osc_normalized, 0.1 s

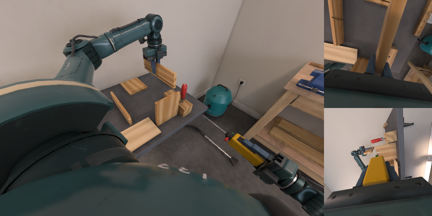R 430 -31 146, 18 98 0, 0 0 -100, 42. L 489 473 239, 0 -1 -100, 98 -18 0, 15. Base. Head 43 46. Camera 89 55 544, 51 47 -72, 68 -73 0

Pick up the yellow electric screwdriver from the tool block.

[0.009, 0.056, -0.049, 0.000, 0.000, 0.000, 0.42, 0.034, 0.039, -0.089, 0.000, 0.000, 0.000, 1.00, 0.000, 0.000, 0.000, 0.000, 0.000]
